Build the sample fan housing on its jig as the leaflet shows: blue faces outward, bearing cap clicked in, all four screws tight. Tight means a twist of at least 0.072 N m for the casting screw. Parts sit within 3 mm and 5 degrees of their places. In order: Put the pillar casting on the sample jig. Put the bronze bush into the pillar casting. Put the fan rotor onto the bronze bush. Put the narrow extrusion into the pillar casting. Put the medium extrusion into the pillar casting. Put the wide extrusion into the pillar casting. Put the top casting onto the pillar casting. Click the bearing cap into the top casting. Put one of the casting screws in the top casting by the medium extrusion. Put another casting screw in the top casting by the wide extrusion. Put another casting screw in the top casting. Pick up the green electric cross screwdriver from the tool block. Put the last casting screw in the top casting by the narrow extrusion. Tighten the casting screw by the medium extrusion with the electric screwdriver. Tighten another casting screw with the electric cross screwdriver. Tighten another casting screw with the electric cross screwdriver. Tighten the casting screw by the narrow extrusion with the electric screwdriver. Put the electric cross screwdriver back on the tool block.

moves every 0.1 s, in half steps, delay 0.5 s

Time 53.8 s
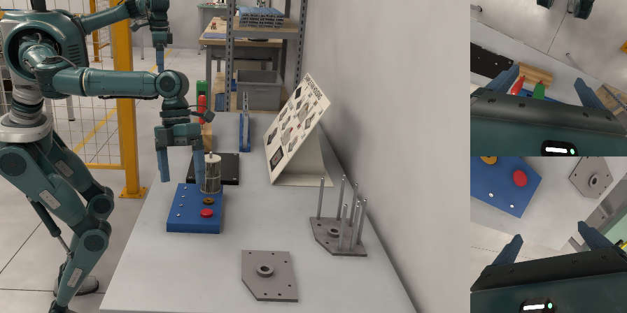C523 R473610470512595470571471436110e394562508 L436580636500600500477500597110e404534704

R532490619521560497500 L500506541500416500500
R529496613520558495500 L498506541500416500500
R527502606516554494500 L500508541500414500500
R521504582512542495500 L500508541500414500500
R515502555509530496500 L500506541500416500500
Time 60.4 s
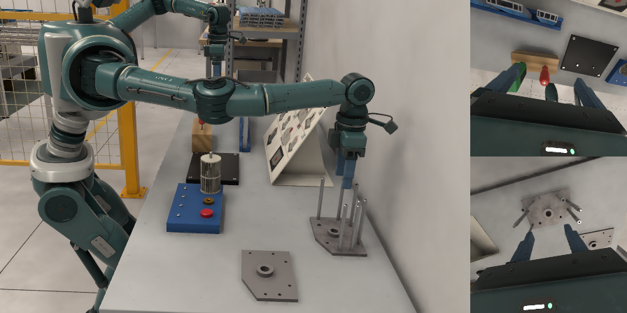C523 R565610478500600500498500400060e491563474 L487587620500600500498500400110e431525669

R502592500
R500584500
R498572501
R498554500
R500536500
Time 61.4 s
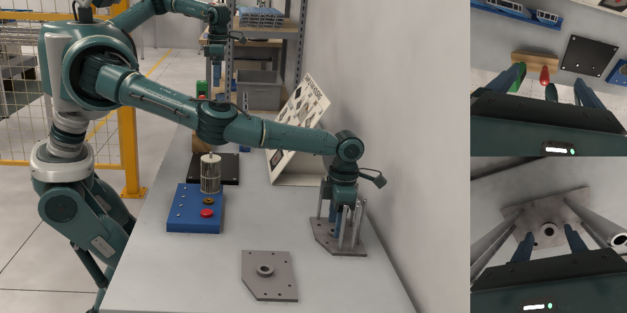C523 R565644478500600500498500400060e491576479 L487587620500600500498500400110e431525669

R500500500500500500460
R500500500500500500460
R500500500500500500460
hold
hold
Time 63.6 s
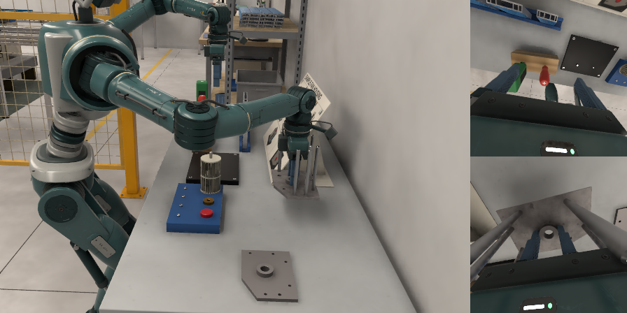C523 R539623508500600500498500400036e481573461 L487587619500600500498500400110e431525669

R429476585
R429474585e529498549
R428482587e532486553
R426494588e530488559
R429506585e527502565
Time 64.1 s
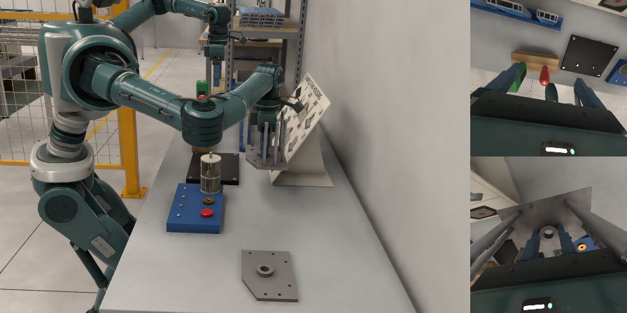C523 R519614533500600500498500400036e485573467 L487587620500600500498500400110e431525669

R432518580e522514568
R444544566e514528559
R456568553e505538547
R464582543e499544537
R470582538e495544534
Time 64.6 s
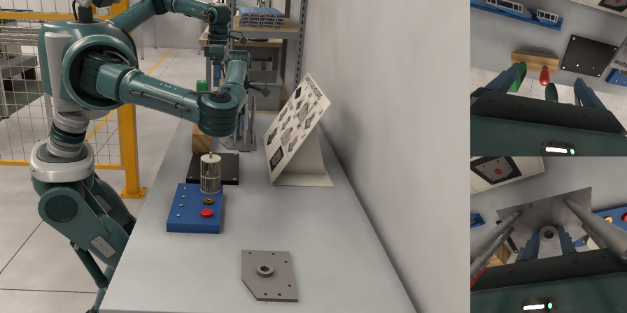C523 R501611553500600500498500400036e491572479 L487587620500600500498500400110e431525669

R477566527e494536523
R485544517e495524513
R492522508e497510505
R498506501
hold
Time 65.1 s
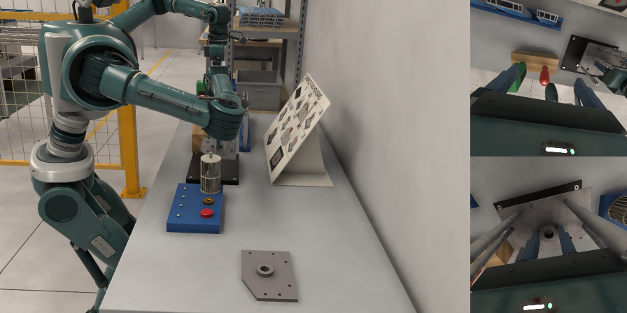C523 R487630570500600500498500400036e494582495 L487587620500600500498500400110e431525669

hold
hold
R502500500
R504504501
R504506501
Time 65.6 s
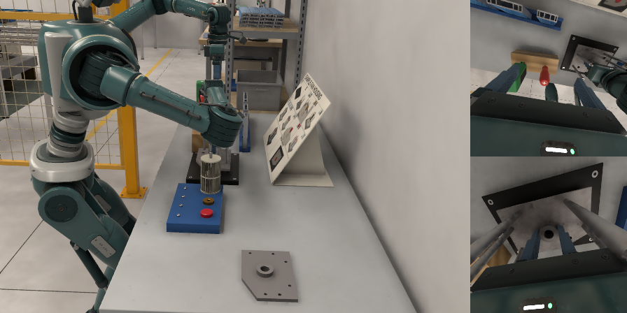C523 R485636572500600500498500400036e493585498 L487587620500600500498500400110e431525669

R502506500
R500508500
R498510500
R498510500
R500510498
R500506498
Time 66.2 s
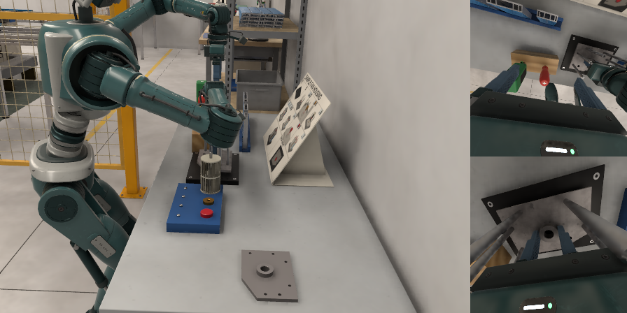C523 R486638572500600500498500400036e493586497 L487587620500600500498500400110e431525669

hold
hold
R500498500500500500500
hold
hold
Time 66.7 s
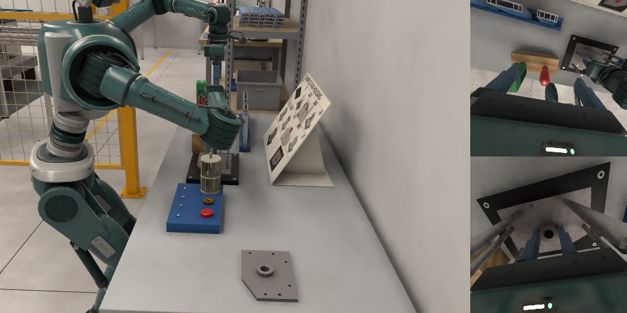C523 R486641572500600500498500400036e492587497 L487587620500600500498500400110e431525669

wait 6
R500500500500500500516 L502496509500510500500
L505492522500524500460
L509488537500542500460
R500498500 L512484550500558500460
R500482500 L513482561500568500460
R502462499 L514484566500574500460
R504432499 L518492567502576500460
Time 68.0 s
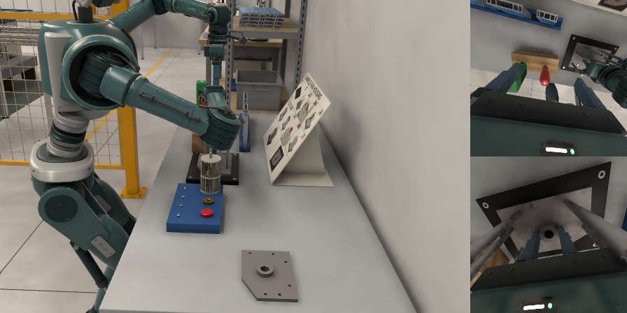C523 R486641572501600501498501400040e492587497 L487587620500600500495500400110e431525670

R502406499 L522502568502576500465e493516513
R501392496 L520516567500574500500
R500392494500498502500e518426501 L517532564500568500500
R506408485500488502500e514418487 L510554544500548500500
R514428469500472500503e504426468 L505570520502526500500
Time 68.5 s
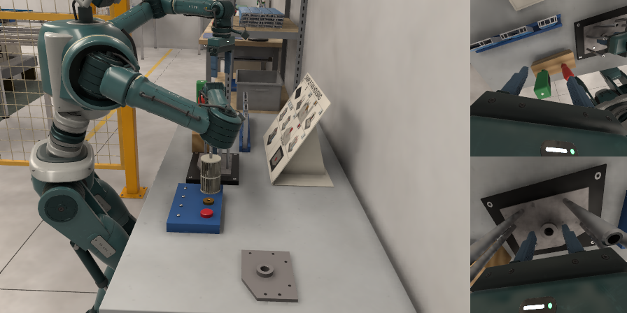C523 R486637572501600501498501400052e493585497 L490583634500600499445500417073e427529675

R527452443500450500500e492452442 L503582505502510499500
R539472421500430500495e480478416 L502584500
R546492409500420502500 L500566502
R547504405500416500500 L498544500
R547512405500416500500 L498522500
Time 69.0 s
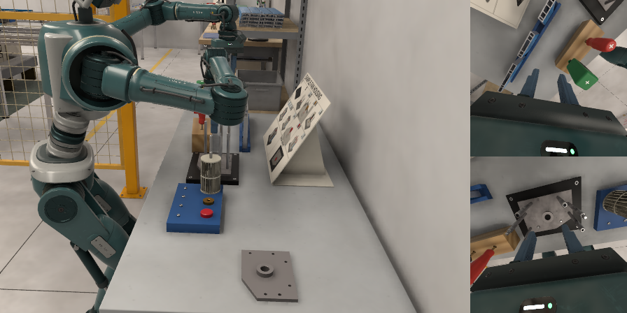C523 R487611571500600501502501400052e497569497 L494589650500600500407499463038e425536679

R548514407500418500500
R546512415500422500500
R540510424499428498500
R527508443499446498500
R515506465500466500500
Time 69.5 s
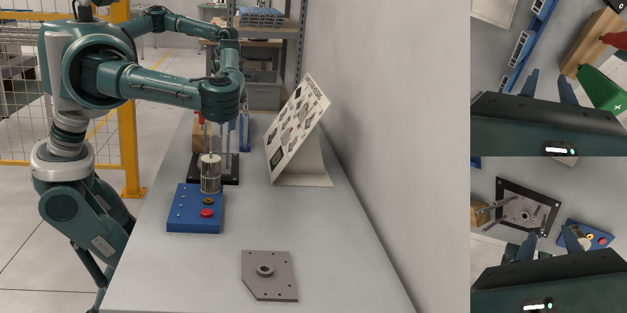C523 R497604550500600501559501420050e491563476 L495607651500600501405500467038e426543681

R508502485500482500500
hold
hold
R500500500
B500500499
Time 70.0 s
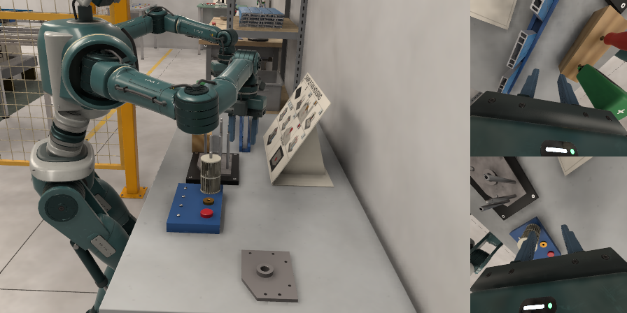C523 R508607529500600501596501473050e481564460 L495608651500600501406500467038e426544681

B499503491
B498508475
B498514458
B497518444
B497521436
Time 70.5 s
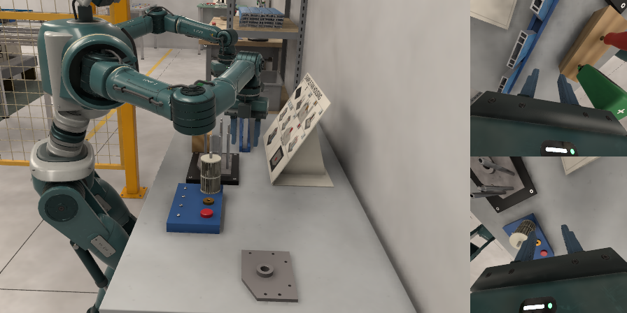C523 R509608527500600501598501480050e480564459 L495608651500600501406500467038e427544681

B497522433
B497521436
B497518444
B497513457
B498508473
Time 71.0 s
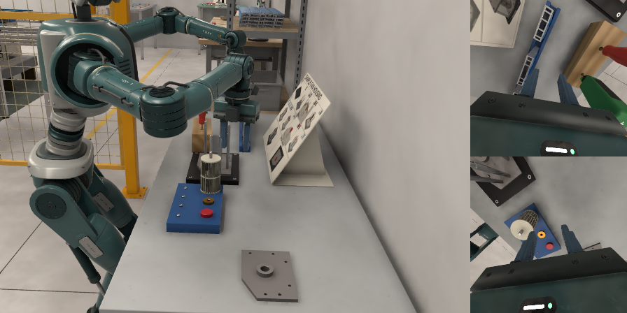C523 R499608515500600501594501465050e459564452 L505608640500600501401500483038e442544680

hold
hold
hold
hold
hold
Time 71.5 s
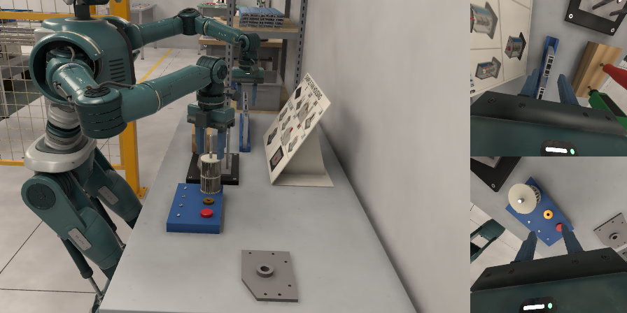C523 R486608504500600501586501449050e437564449 L513608626500600501400500501038e458544677

R500514500
R500532500
R500558502
R499578504
R499588506
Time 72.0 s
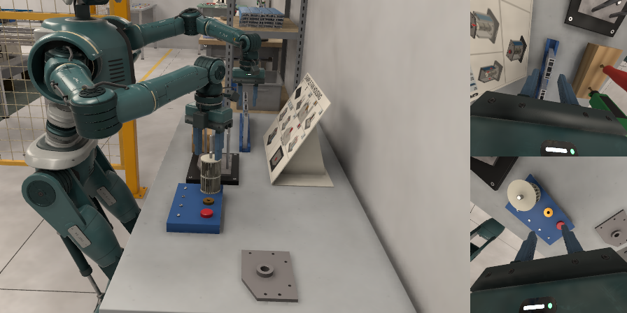C523 R485608504500600501585501448050e435564449 L514608625500600501400500501038e460544676

R497584505
R497566503
R500544502
R500520502
R500506502498498500500
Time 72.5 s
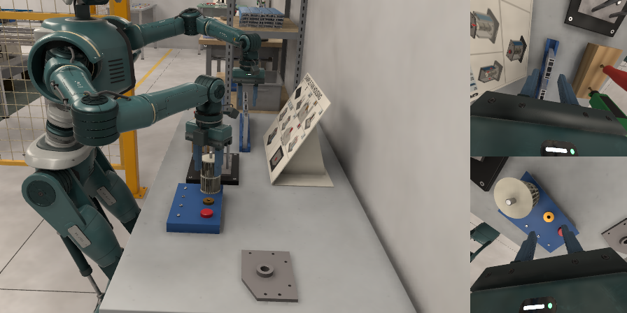C523 R485621504499600501585501448050e434568449 L514608625500600501400500501038e460544676

hold
hold
R504514499
R510528501
R508534500
